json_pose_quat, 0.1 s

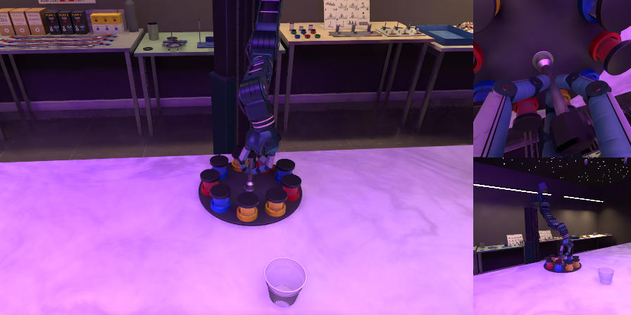R 418 -442 85, -29 -6 -95, -93 -22 30, 9, tips 0 -12 152, 11 6 152, -11 6 152. Base. Camera 1013 -1057 671, -62 57 -54, 68 73 0
{"arm": {"position": [0.418, -0.442, 0.085], "rotation": [0.117, 0.776, -0.612, -0.096], "gripper": 0.009, "thumb": [0.000, -0.012, 0.152], "index": [0.011, 0.006, 0.152], "middle": [-0.011, 0.006, 0.152]}, "base": [0.000, 0.000, 0.000]}

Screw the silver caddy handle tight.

{"arm": {"position": [0.417, -0.443, 0.086], "rotation": [0.088, 0.591, -0.793, -0.119], "gripper": 0.000, "thumb": [0.000, 0.002, 0.144], "index": [-0.007, -0.004, 0.140], "middle": [0.007, -0.004, 0.140]}}
